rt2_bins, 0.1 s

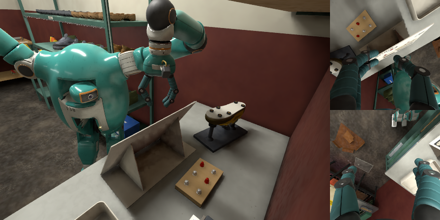R 365 -306 467, 0 0 -100, 0 100 0, 126, tips 0 -75 146, 12 74 147, -12 74 147. L 388 356 358, 0 -1 -100, 12 -99 1, 33, tips 0 28 146, 12 -22 147, -12 -22 147. Base. Camera 850 334 600, -86 8 -51, 7 100 4

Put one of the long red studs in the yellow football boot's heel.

0 128 128 128 128 128 128 0 128 128 128 128 128 128 128 128 128 127 146 124 129 128 130 198 128 127 128 128 128 128 128 128 128 128 128 128
